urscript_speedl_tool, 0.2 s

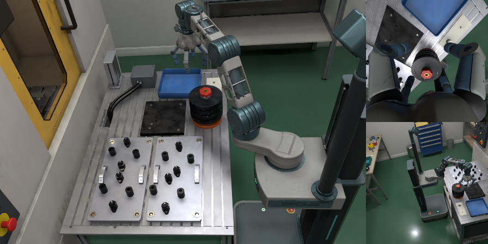R -50 928 1332, 0 100 0, 98 0 -20, 109, tips 0 -64 157, 65 0 157, 0 64 157, -64 0 157. Base. Camera 1203, -6 70 71, 100 9 0

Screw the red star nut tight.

halt
